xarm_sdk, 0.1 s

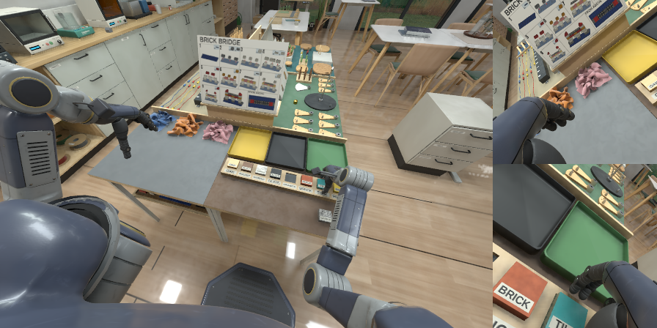R 559 -205 41, 1 0 -100, 100 -4 1, 67, tips 15 6 124, 24 87 125, 7 88 126, -10 40 65, -21 39 59. L 367 410 318, 0 0 -100, -100 0 0, 96, tips 15 12 123, 21 -106 124, 4 -106 125, -13 -107 122, -28 -104 102. Base. Head 15 51. Camera 106 21 649, 60 16 -78, 26 -97 0
right.set_servo_cartesian([559.0, -205.3, 40.7, 179.6, -0.3, 87.8])
right.set_gripper_position(589)
right.move_thumb(15.0, 5.9, 124.4)
right.move_index(23.9, 86.9, 125.3)
right.move_middle(6.6, 87.9, 125.6)
right.move_ring(-9.9, 39.9, 65.2)
right.move_little(-21.1, 38.8, 58.8)
left.set_servo_cartesian([366.8, 409.6, 318.4, 179.8, -0.2, -90.0])
left.set_gripper_position(850)
left.move_thumb(15.0, 12.0, 123.1)
left.move_index(21.1, -105.7, 124.2)
left.move_middle(4.0, -106.2, 125.3)
left.move_ring(-12.6, -106.9, 121.5)
left.move_little(-28.2, -104.4, 102.2)
base.move(0.0, 0.0, 0.0)
head.move(15.2, 51.2)

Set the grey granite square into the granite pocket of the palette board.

right.set_servo_cartesian([555.1, -205.8, 58.2, 179.6, -0.3, 87.8])
right.set_gripper_position(594)
right.move_thumb(15.1, 5.9, 124.4)
right.move_index(23.9, 87.1, 125.3)
right.move_middle(6.6, 87.8, 125.6)
right.move_ring(-10.1, 40.0, 65.6)
right.move_little(-20.9, 38.8, 59.0)
left.set_servo_cartesian([366.8, 409.7, 318.4, 179.9, -0.1, -89.9])
